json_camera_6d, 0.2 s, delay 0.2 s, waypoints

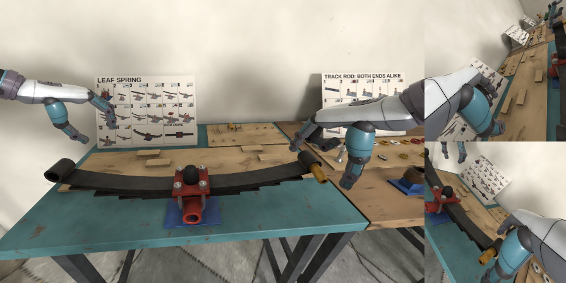R 235 43 364, -4 79 61, -49 -55 68, 71, tips 21 -5 154, 22 120 155, 9 54 93. L -334 -33 475, 19 73 65, -69 57 -45, 57, tips 21 -19 153, 30 -97 155, 6 -96 155. Base. Head -4 31. Camera 386, 0 -86 -52
{"right": {"position": [0.235, 0.043, 0.364], "rotation": [-0.869, 0.277, -0.411, -0.494, -0.548, 0.675], "gripper": 0.071, "thumb": [0.021, -0.005, 0.154], "index": [0.022, 0.120, 0.155], "middle": [0.009, 0.054, 0.093]}, "left": {"position": [-0.334, -0.033, 0.475], "rotation": [0.703, 0.367, -0.609, -0.686, 0.573, -0.447], "gripper": 0.057, "thumb": [0.021, -0.019, 0.153], "index": [0.030, -0.097, 0.155], "middle": [0.006, -0.096, 0.155]}, "base": [0.000, 0.000, 0.000], "head": [-0.070, 0.542]}

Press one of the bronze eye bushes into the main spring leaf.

{"right": {"position": [0.233, 0.047, 0.370], "rotation": [-0.968, 0.131, -0.213, -0.250, -0.546, 0.799], "gripper": 0.071, "thumb": [0.021, -0.005, 0.154], "index": [0.022, 0.120, 0.155], "middle": [0.009, 0.054, 0.092]}, "left": {"position": [-0.334, -0.033, 0.475], "rotation": [0.703, 0.367, -0.609, -0.686, 0.574, -0.446], "gripper": 0.057, "thumb": [0.021, -0.019, 0.153], "index": [0.030, -0.098, 0.154], "middle": [0.006, -0.096, 0.155]}, "base": [0.000, 0.000, 0.000], "head": [-0.069, 0.542]}
